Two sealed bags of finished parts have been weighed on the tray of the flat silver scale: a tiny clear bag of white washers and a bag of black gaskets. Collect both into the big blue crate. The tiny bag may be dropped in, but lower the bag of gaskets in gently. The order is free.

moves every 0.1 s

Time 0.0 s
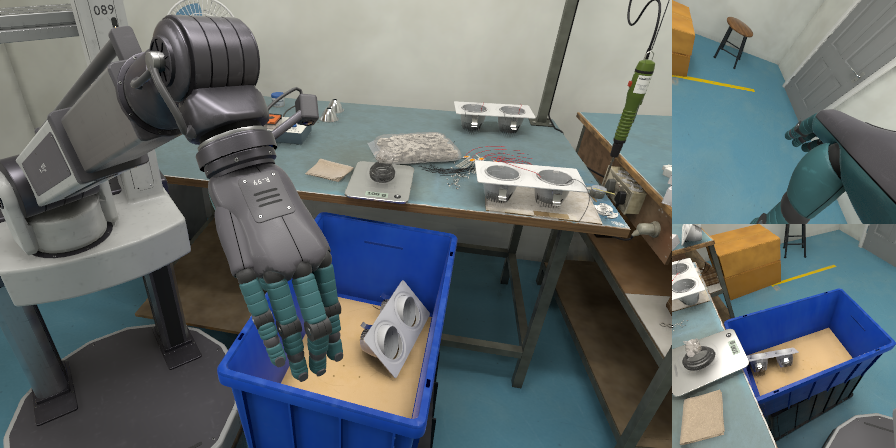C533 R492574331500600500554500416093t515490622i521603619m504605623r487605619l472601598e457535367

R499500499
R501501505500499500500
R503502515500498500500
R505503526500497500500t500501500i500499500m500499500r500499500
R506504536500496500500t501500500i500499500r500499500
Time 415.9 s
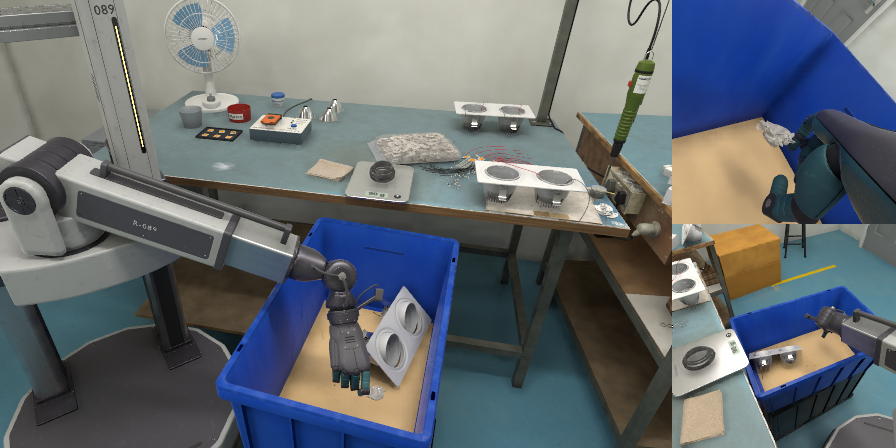C533 R512703416499600500521500402016t517527604i516581607m506535586r492532578l481533570e480644443

hold
hold
hold
Ri499497499
Ri499499499
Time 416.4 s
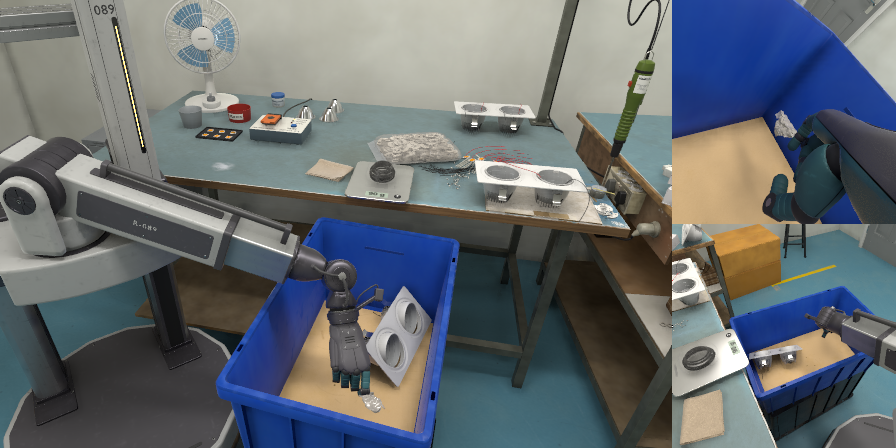C533 R512703416499600500522500402015t517528604i516580607m506536587r492532578l481533570e480644443

Rt500499500i500495499l501500500
Rt501505498i502488497m500498496r500499496l501499497
Rt500498500i500498498m500500499r499500500l501500501
Rt500500501i500499499m500501501r500500501
Rt500499501i500498500m500501502
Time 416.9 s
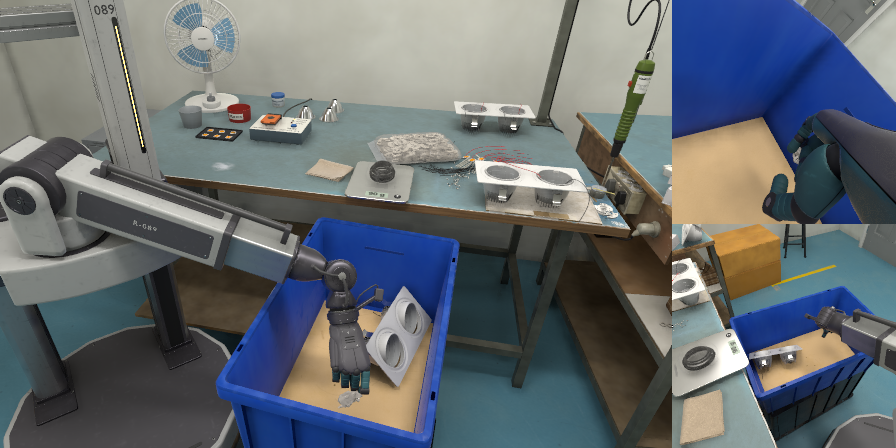C533 R512703416499600500522500402013t517528604i516576606m506536586r491531578l482532570e480644443

Ri501495500l500500501
Rt500502500i501494499
Ri501494499
Ri501494499
Ri501494499
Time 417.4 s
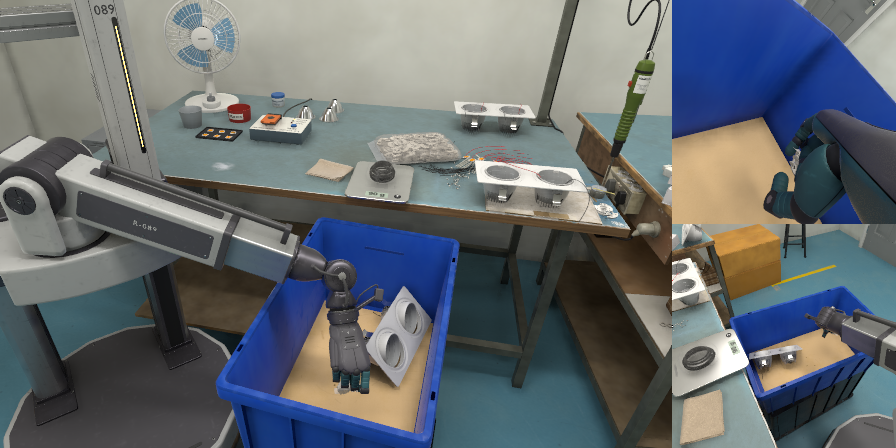C533 R512703416499600500522500402007t517530604i518570607m506535585r492532579l482532571e480644443

Rt500501500i500493498
Rt500501500i500494498
Rt500502500i500494498
Ri501494498
Rt500502500i501494498
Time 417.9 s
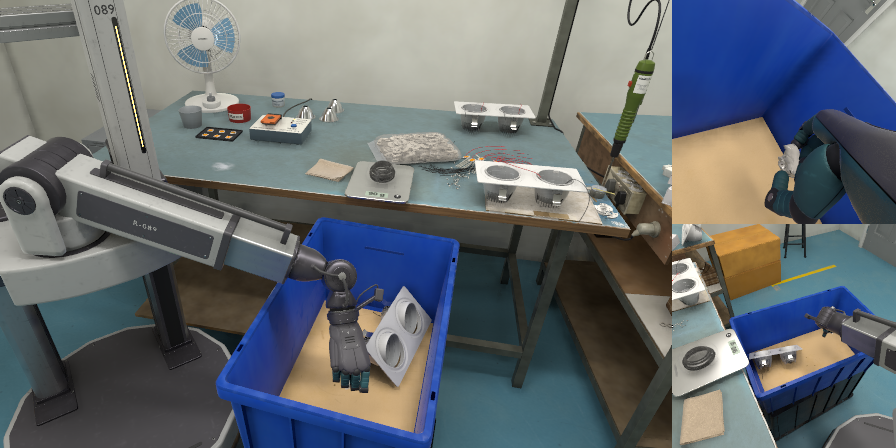C533 R512703416499600500522500402002t517532604i518563606m506536585r492532579l482532571e480644443

Rt500502500i501494498
Rt500503500i501494497
Rt500503499i501494497
Rt500504500i501493497
hold
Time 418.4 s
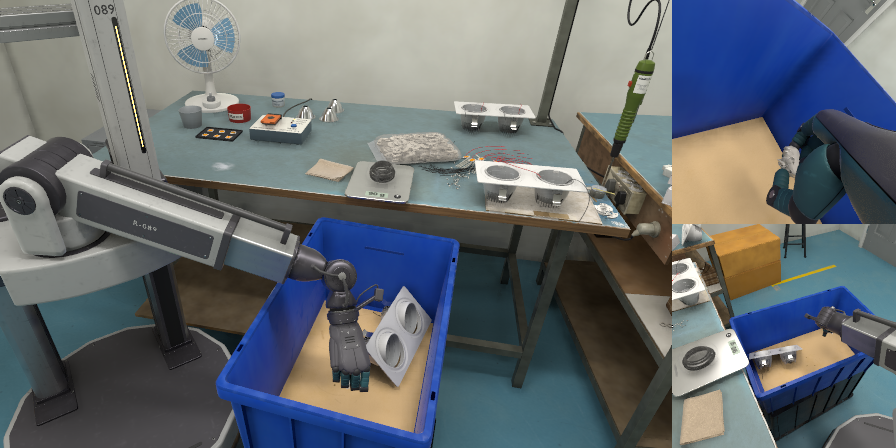C533 R512703416499600500521500402000t517534605i519560606m506535584r492532579l482532571e480644443

Rt500504499i501493496
Rt500504499i500498497
hold
Rt500503497i501493495r500500499l501500500
Rt501509494i503486491m500499499r500499496l501500497
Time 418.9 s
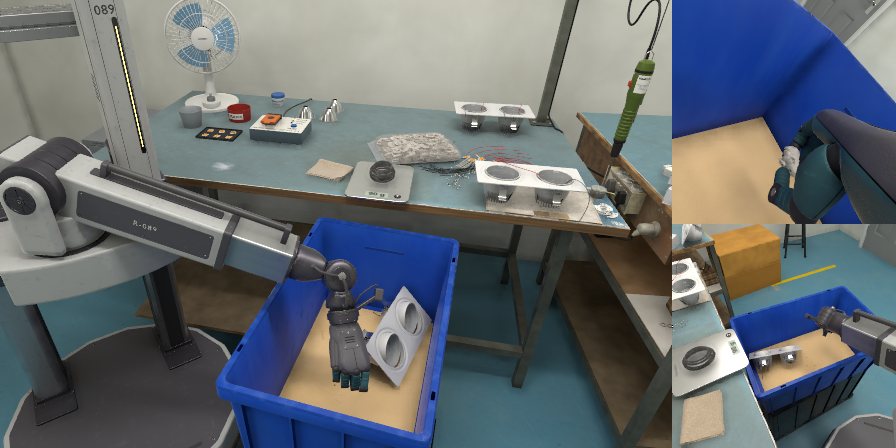C533 R512703416499600500521500402000t517537604i518559606m506535584r492532578l482532570e480644443

Rt502514490i504481486m500498496l502499496
Rt502515491i504483486m500498496r500499496l502499496
Rt502515491i503485487m500499496r500499496l502499496
Ri503485488m500499496r500499496l501499496
Rm500499496r500499496l501499496
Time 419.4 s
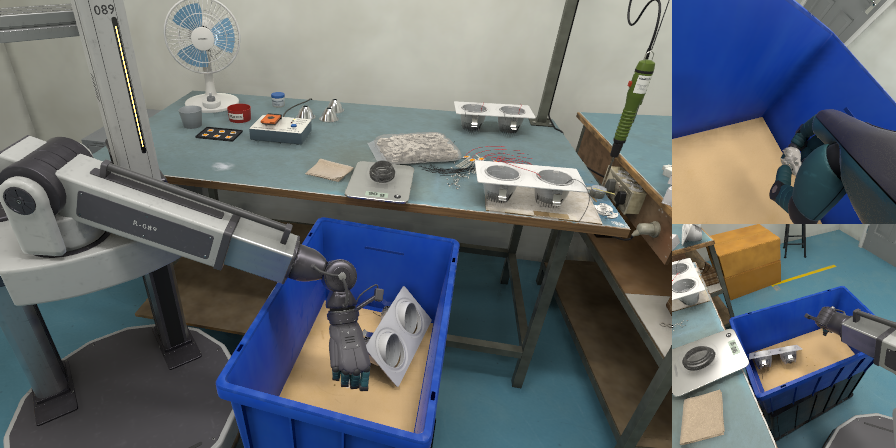C533 R512703416499600500521500402000t517538603i520555604m507533575r492530572l483530563e480644443

Rm500499496r500499496l501499496
Rt502515491i503484487m500500496r500499496
Rm500500497r500499496l500500498
Rr500499496l500501498
Rr500499496
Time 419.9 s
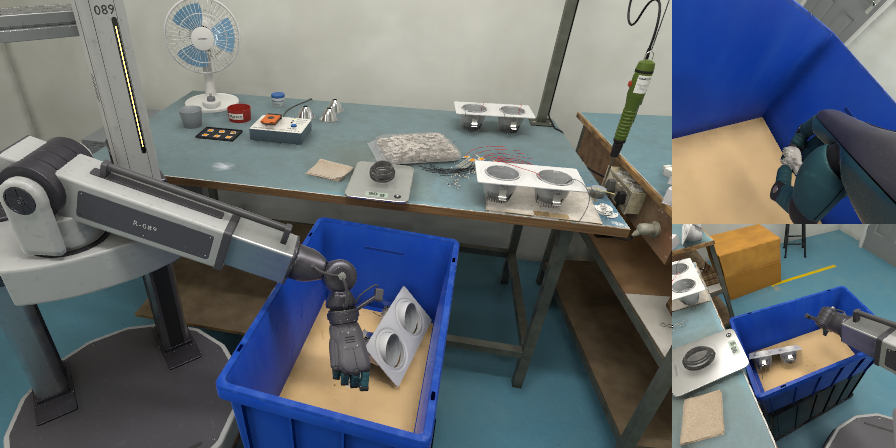C533 R512703416499600500521500402000t517539603i520555604m507533570r492528567l483530558e480644443

Rr500500496l500501499
Rl500501499
hold
Rr499501498
Rt503516490
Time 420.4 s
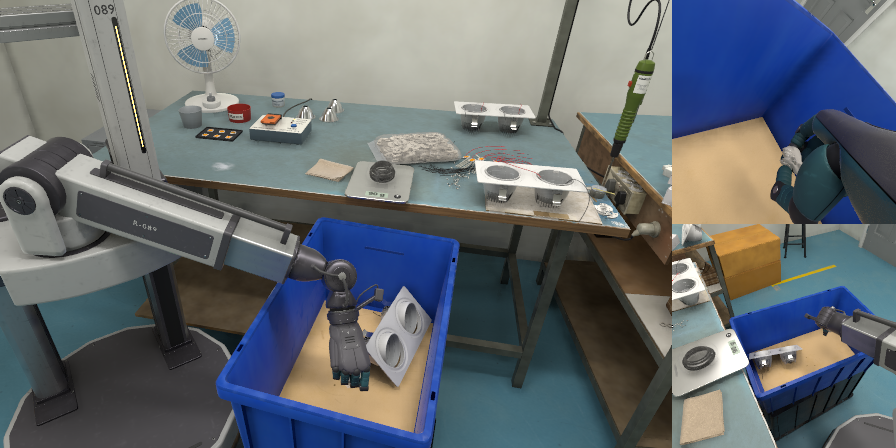C533 R512703416499600500521500402000t517538603i520555604m507533570r492529564l483531557e480644443

hold
hold
hold
hold
hold
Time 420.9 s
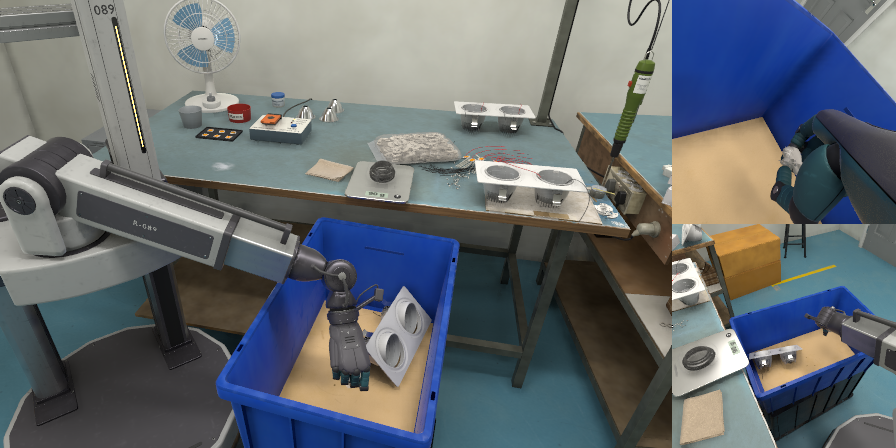C533 R512703416499600500521500402000t516538604i520554604m507533570r492529564l483531557e480644443

hold
hold
hold
hold
R500509499501500500500i503485488
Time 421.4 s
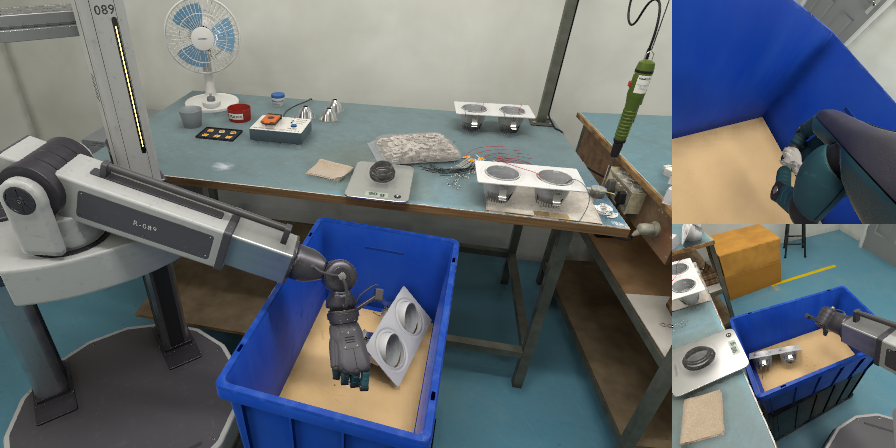C533 R512704416499600500522500402000t516538604i520554603m507533570r492529564l483531557e480644443

R500519499
R500525499502500500500
R500527499
R500529499502500500500
R501529499502500500500
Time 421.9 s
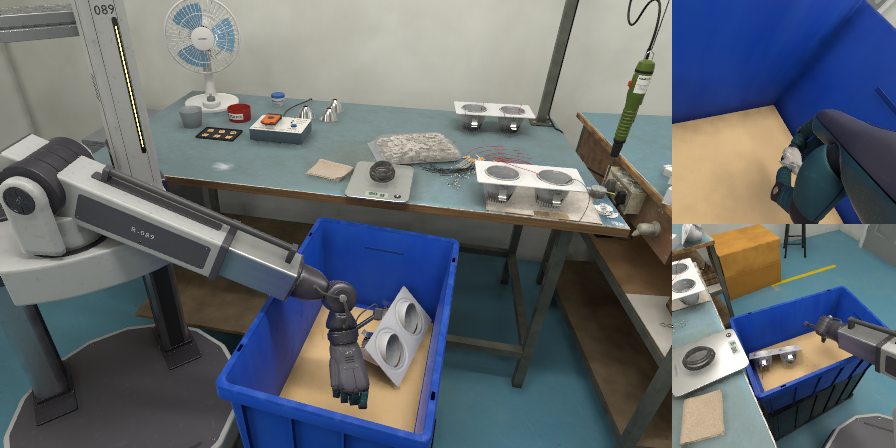C533 R512719416499600503521503402000t516538605i520554603m507532569r492529564l483531557e481655442

R500527499502501500500
R500525500502500500500
R500519500502500500500
R500512499
R500505499t503513491i502490492m500500503r500500502l500500502
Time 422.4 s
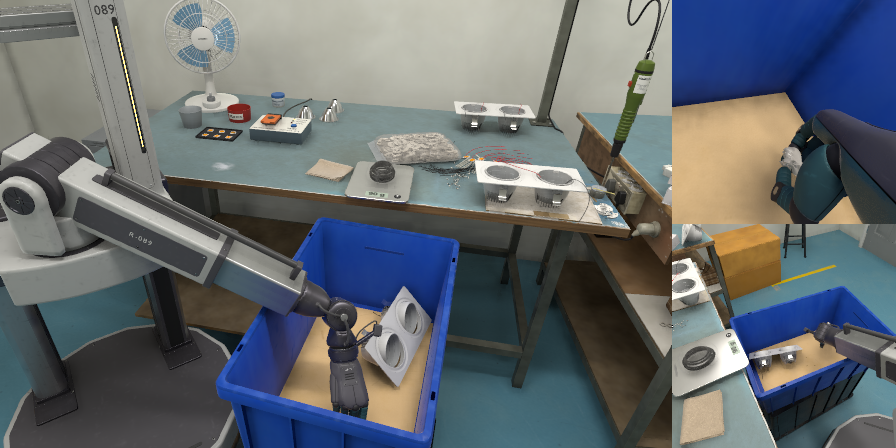C533 R513729416499600505521505402000t516538605i520554603m507532569r492529564l483531557e482665441

Rt502504496i500499498m500502511r500501506l500500508
Rt502498499i499506501m500503511r500500509l500501509
Rt501497500i499506501m500501511r499502510l500501511
Rt500496501i499503499m499501510l500501507
Rm499502510r500501503
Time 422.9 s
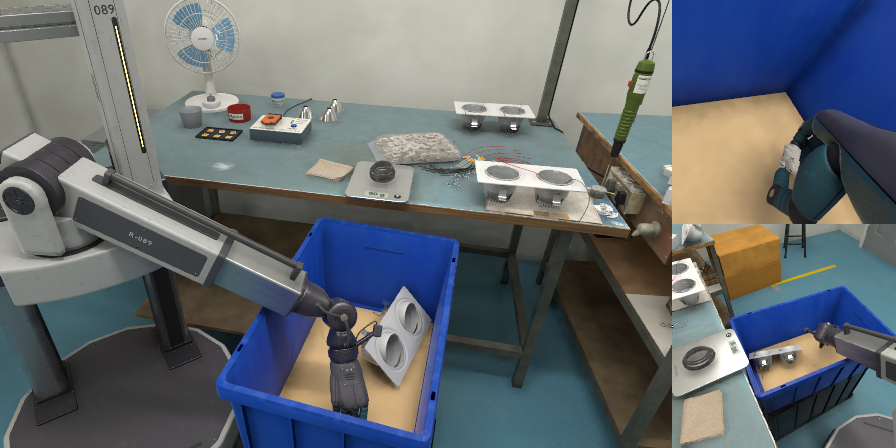C533 R513729416499600505521505402000t518534604i518564607m507534582r491531577l482532569e482665441

Rm499505510r500501501l500501502
Ri501496496m499504508
Rt500501499m500503505
Rt500505497i501491494m500501500r500499498l501500500
Rt500510496i502487492m500499496r500499496l501499497
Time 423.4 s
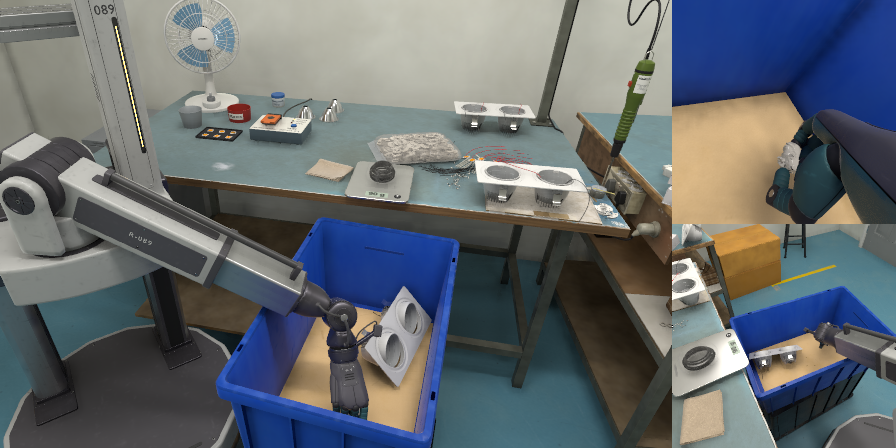C533 R513729416499600505521505402000t518536603i518565607m506535584r491531578l482532569e482665441

Rt501514493i503482488m500498496l501499496
Rt502513494i504483488m500499496r500499496l502499496
Rt501509496i500489492m500499496r500499496l502500496
Rt501505498i499494496m500499496r500499496l501500496
Rt501504499i501495498m500499496r500499496l501499496
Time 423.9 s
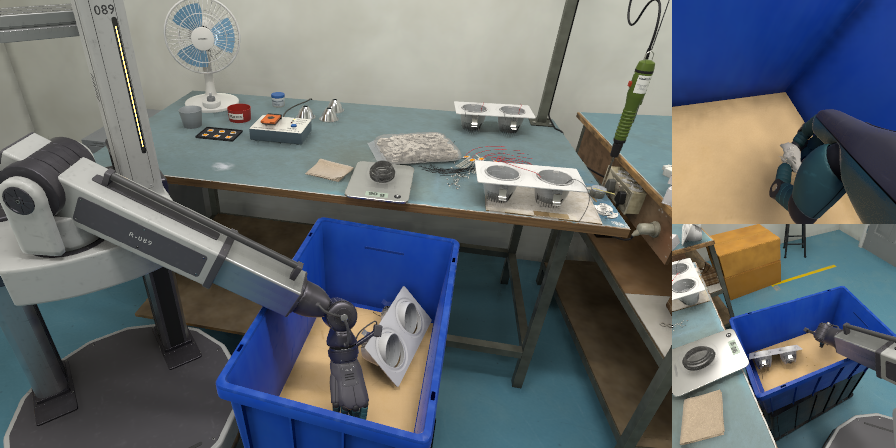C533 R513729416499600505521505402000t518540603i519558603m506533576r492530572l483531562e482665441

Rt500503499i501496498m500499496r500499496l500499496
Ri500497499m501499496r500499496l500500496
Rt499503499i500497499m500500499r500499496l500501498
Rt499502499i500498499m500501502r500500497l500500501
Rt500502499m500501504r500501500l500500504
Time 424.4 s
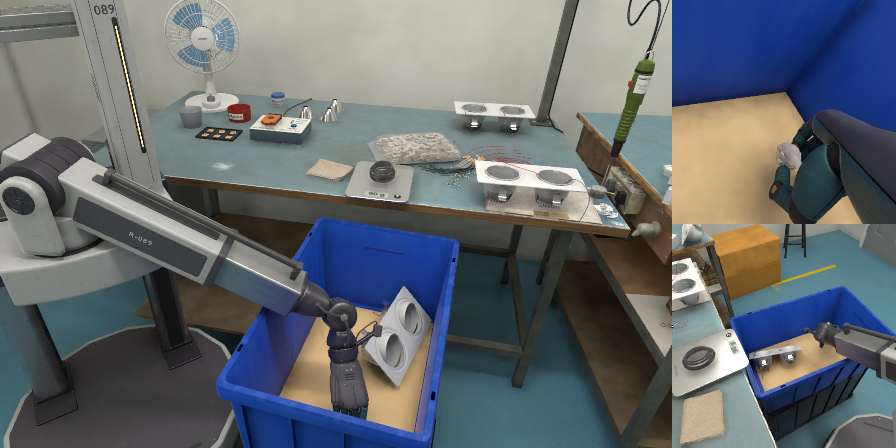C533 R513729416499600505521505402000t518538604i519559604m507533573r492529567l483531559e482665441

Rm500501506r500501502l500500505
Ri500499499m500501506r500501503l500501506
Rt500496501i500504501m500502506r500502506l499501506
Rt499495501i499505501
Rm500501503
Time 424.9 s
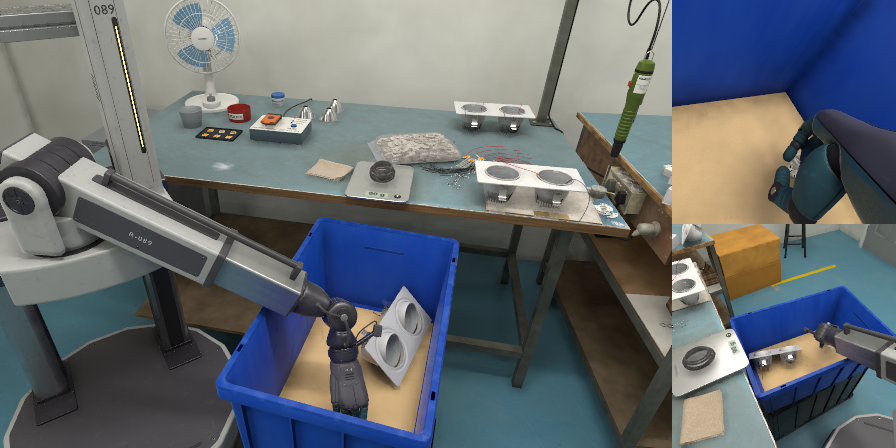C533 R513729416499600505521505402000t517536604i519561604m507535581r492531575l482532566e482665441

Rt500498500m499501504r499500504l500501505
Ri500501500m499501504
Rm499502505
Ri500499500m500502505
Rm500502505
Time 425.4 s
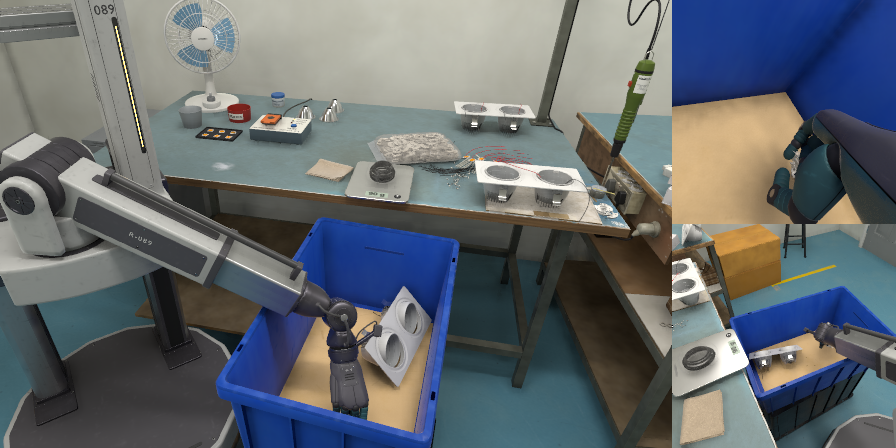C533 R513729416499600505521505402000t518535604i518564606m506536586r491531579l482532570e482665441

Ri500497498
Ri501496498m500501504
Ri501495497
Ri501495497
hold
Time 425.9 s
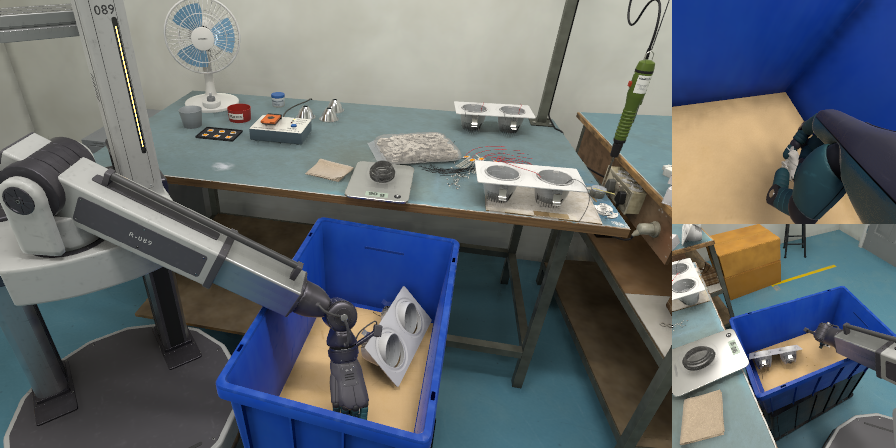C533 R513729416499600505521505402000t518535604i518564607m506536586r491531579l482532570e482665441

Ri501494495
Ri501494495m499503504
Ri501495496
Ri500495496
Rt499500500
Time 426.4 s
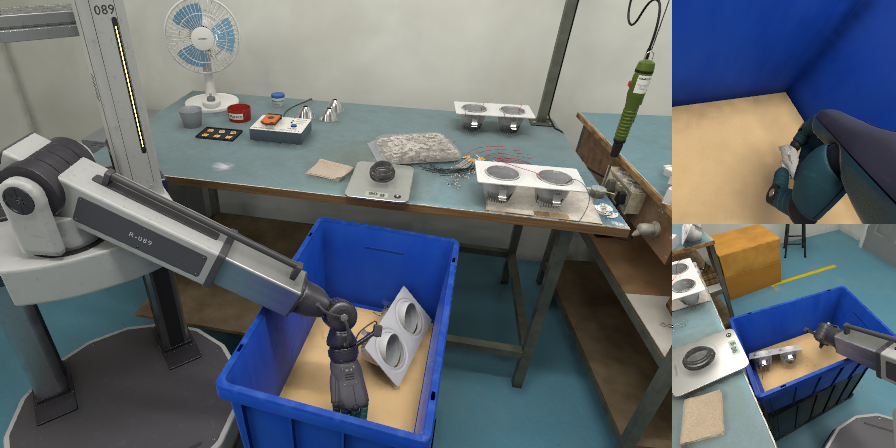C533 R513729416499600505521505402000t518535604i519560604m506537587r491531579l482532570e482665441

Rm500501503
hold
hold
Ri500498497m500500503
hold
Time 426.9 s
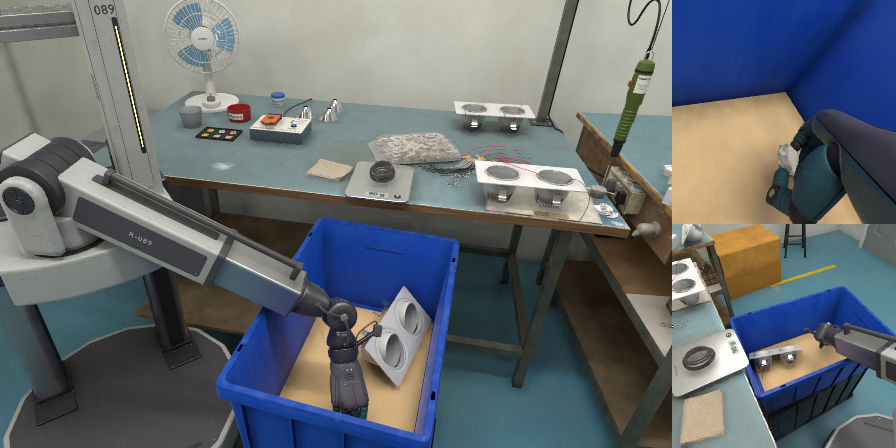C533 R513729416499600505521505402000t518535604i519560604m506537587r491531579l482532570e482665441

Rt498501499
Rm500501503
hold
Rt501500500
hold
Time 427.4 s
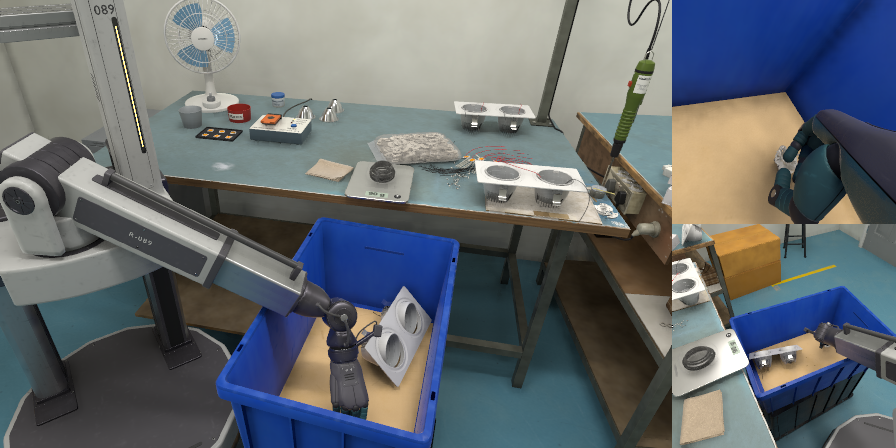C533 R513729416499600505521505402000t517535604i519558602m506537589r491531579l482532570e482665441

Ri499500500
Ri499501500m501500500
Ri499502501m500499498
Ri499502502
Ri499502502m500499498
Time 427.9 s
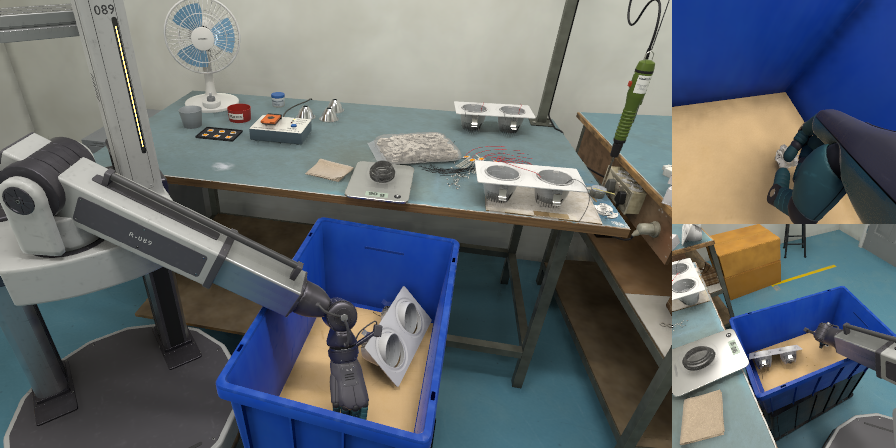C533 R513729416499600505521505402000t518535604i519560603m506536588r491531579l482532570e482665441

Rm500500499
hold
hold
hold
hold
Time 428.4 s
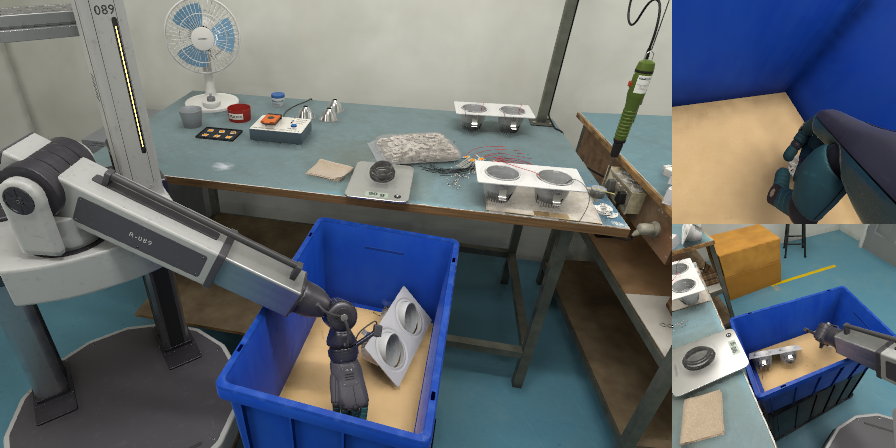C533 R513729416499600505521505402000t518535604i519561604m506536587r491531579l482532570e482665441

hold
hold
hold
hold
hold
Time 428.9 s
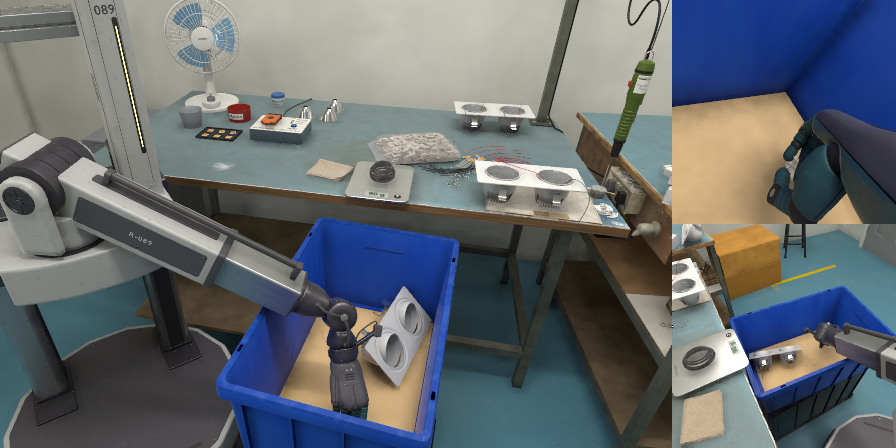C533 R513729416499600505521505402000t518535604i519561604m506536587r491531579l482532570e482665441

hold
hold
hold
hold
hold
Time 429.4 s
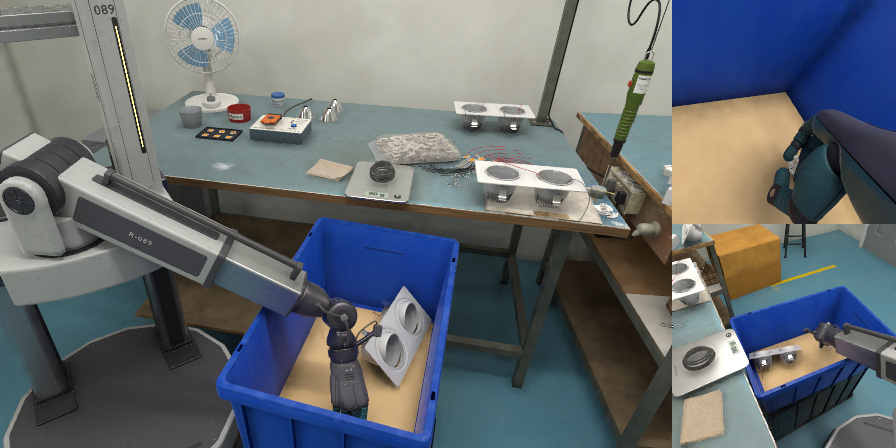C533 R513729416499600505521505402000t518535604i519561604m506536587r491531579l482532570e482665441

hold
hold
hold
hold
hold
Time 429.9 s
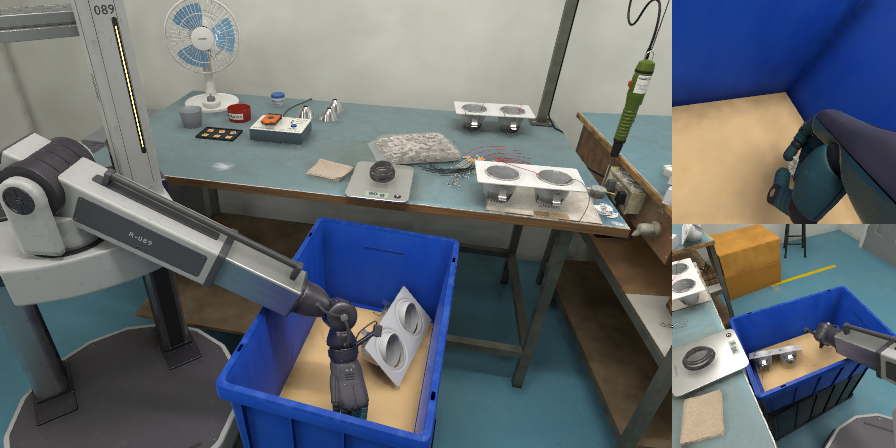C533 R513729416499600505521505402000t518535604i519561604m506536587r491531579l482532570e482665441

hold
R508500498501500500500
R516501496502500500500
R522501495502500501500
R524501495502499501500
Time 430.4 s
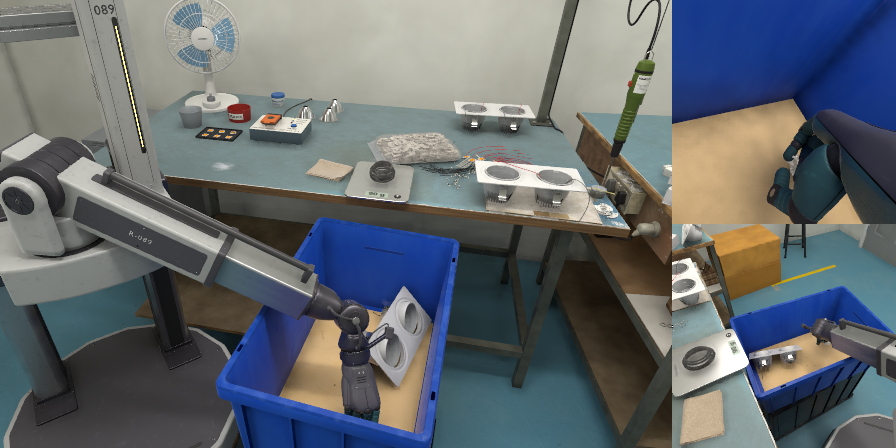C533 R520730415498600508521508402000t518535604i519561604m506536587r491531579l482532570e488665439

R524503495502499500500
R520504496502500500500
R512505497
R505505498501500500500i500500501
R501504499
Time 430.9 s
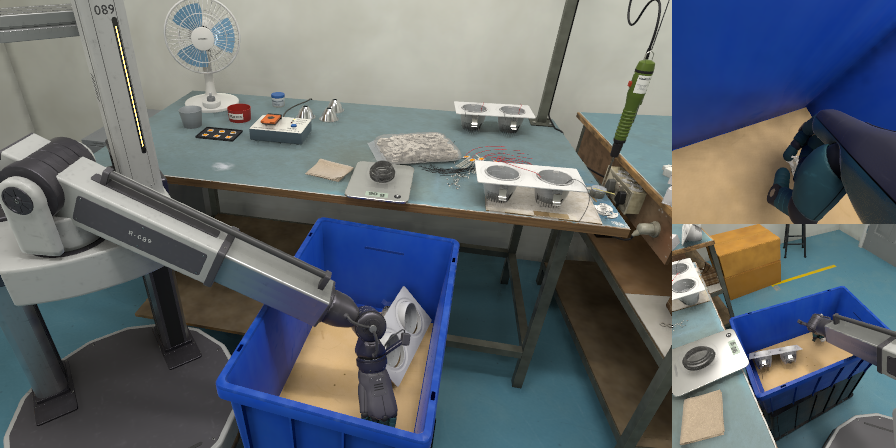C533 R527732413498599510521511403000t518535604i518561605m506536587r491531579l482532570e497667436

hold
hold
Ri500499499
hold
Ri500500499
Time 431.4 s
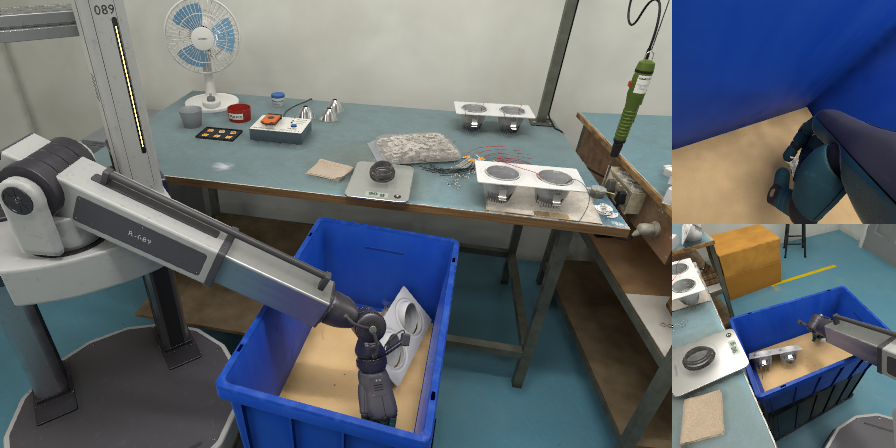C533 R527732413498599510521511403000t518535604i519560604m506536587r491531579l482532570e497668436

hold
hold
hold
hold
hold
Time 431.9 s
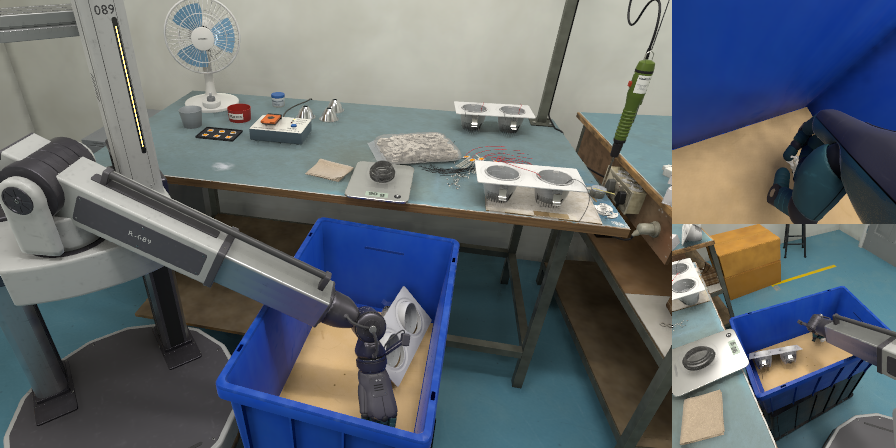C533 R527732413498599510521511403000t518535604i519561604m506536587r491531579l482532570e497668436

hold
hold
R500501499
R501503499i500499500
R501504500
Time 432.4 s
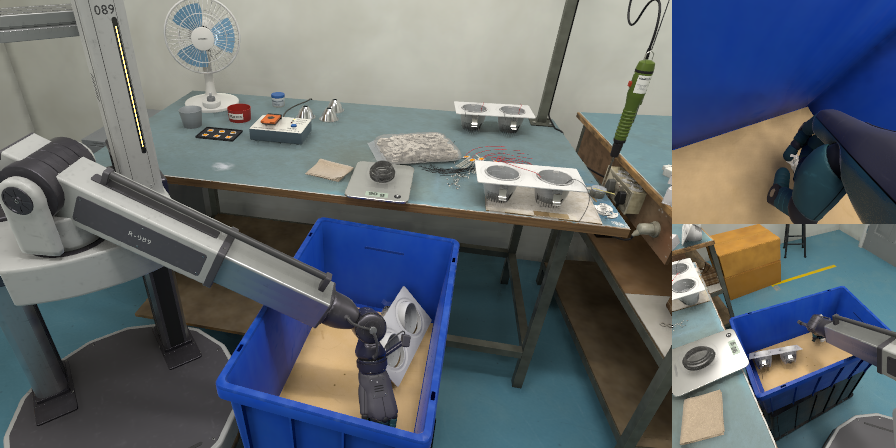C533 R527733413498599510521510403000t518535604i519561604m506536587r491531579l482532570e497668436

R500505500
R499505499
R499506499
R500506500
R500506500
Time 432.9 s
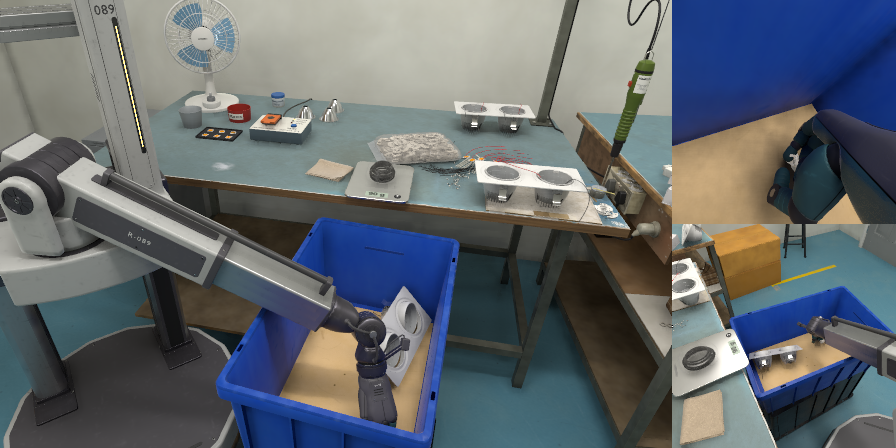C533 R527736413498599510521510403000t518535604i519560604m506536587r491531579l482532570e497671436

R500505499
R500505499
R500505499
R500505500
R500504500
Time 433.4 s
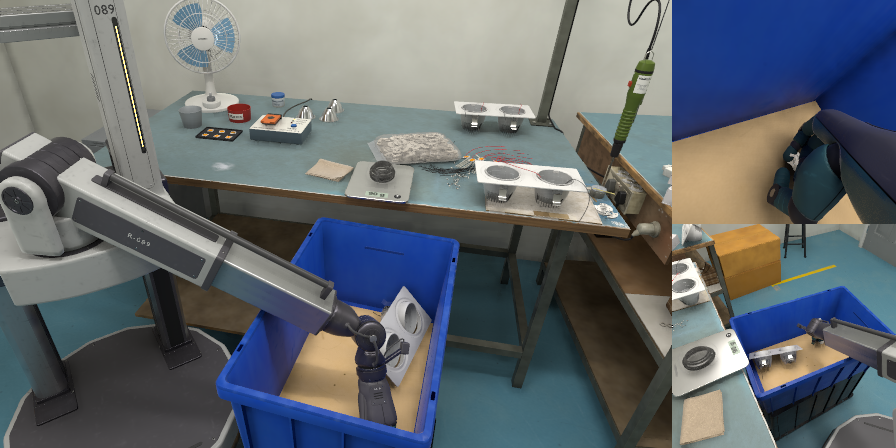C533 R527739413498599510521510403000t518535604i519560604m506536587r491531579l482532570e497674436

hold
Ri500502501
Ri499503502
Ri499504502
Ri499505503
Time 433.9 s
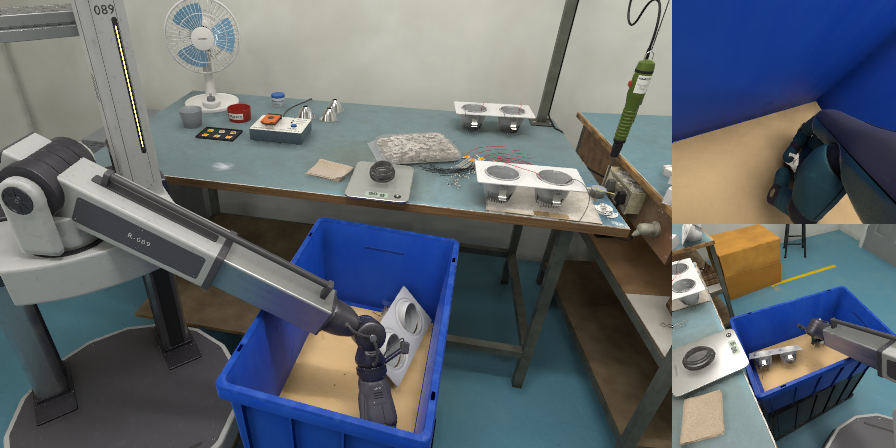C533 R528739413498599510521510403000t518535604i519558602m506536586r491531579l482532570e497674436

Ri498505503
Ri498506503
Ri498506504
Ri498506504m499501502
Ri498507504
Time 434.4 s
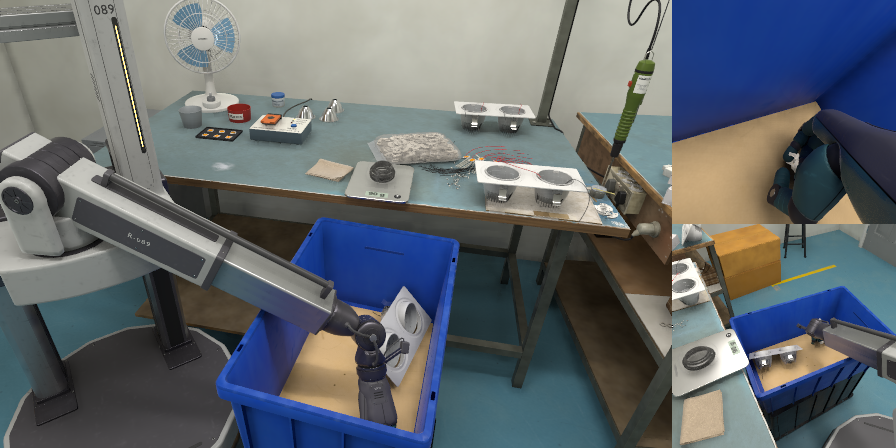C533 R528739413498599510521510403000t518535604i519559603m506536586r491531579l482532570e497674437

hold
hold
R499504498m500500501
R499505498t500497501i498509504
Rt500494500i497514504
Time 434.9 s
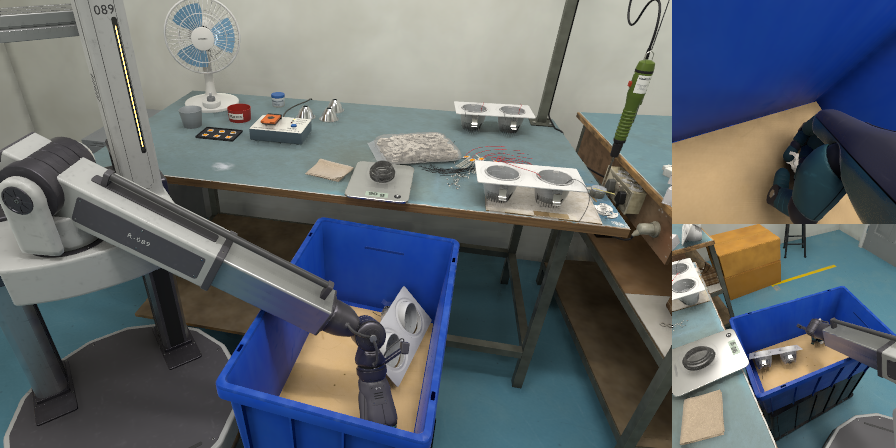C533 R528739413498600510522510403000t518534604i519560603m506536587r491531579l482532570e497674436

Rt500491501i496520504
Rt499490501i495525504
Rt499490502i495529502
R499505498t499490503i495531501m501499500
Rt499493502i495528500
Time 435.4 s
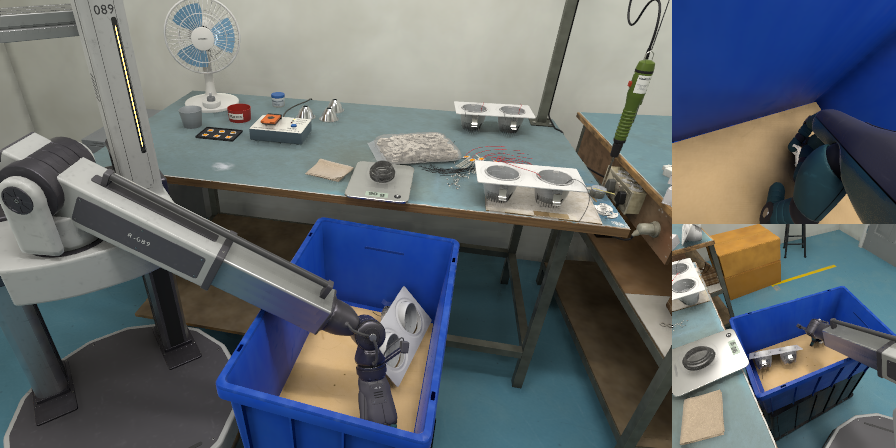C533 R528739414499600509522509403025t516518607i516579604m506538589r491531579l482532570e497674437

Ri495525500
hold
Ri497515502m500499499
Rt499497501i496514504r501500499
Rt499494507i497517509
